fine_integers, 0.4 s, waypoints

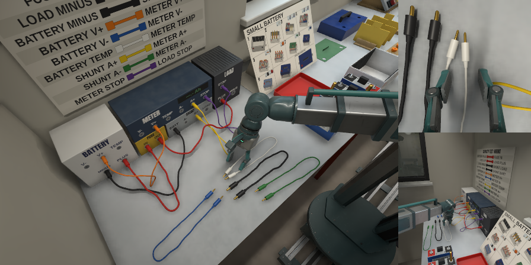R 486 -477 19, 37 8 -93, 19 -98 -1, 42. Base. Camera 789 -233 700, -33 -51 -80, -79 61 -6
48558,-47743,1929,-30239,-2829,-5935,4223,0,0,0

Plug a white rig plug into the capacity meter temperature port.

50982,-47589,2012,-30263,-2828,-5885,4221,-1,-2,-1
